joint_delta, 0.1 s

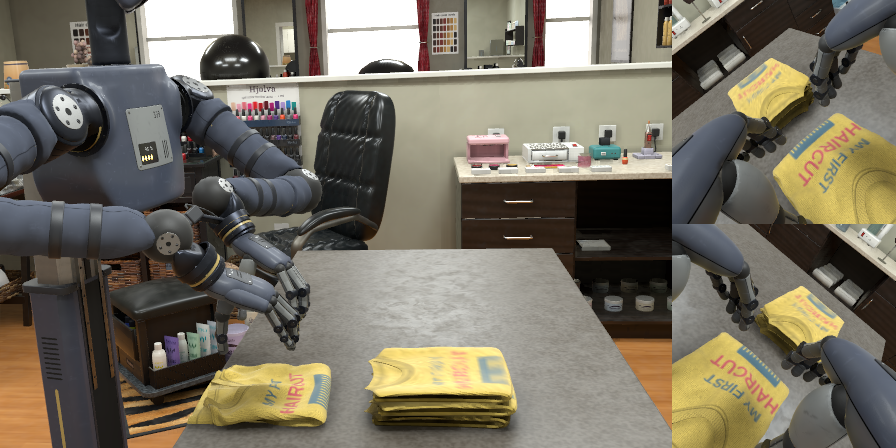R joints 23 77 -43 118 75 -39 8, 445 -275 132, -4 17 -98, 86 50 5, 82, tips 15 -2 125, 21 95 125, 4 95 125, -12 96 122, -27 93 108. L joints 56 -2 -87 102 16 -96 95, 417 -163 131, 4 -17 -99, -100 3 -5, 82, tips 15 2 125, 21 -96 125, 4 -95 125, -13 -95 122, -27 -93 108. Torso joints 754. Base. Camera 896 -1194 543, -32 92 -23, 95 31 -4

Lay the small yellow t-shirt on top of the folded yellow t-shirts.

R515475499483498472494484t500509500i500490500m500490500r500490500l500494502 L500508509490512518488482t500491500i500511500m500511500r500511500l499506501 B500500500
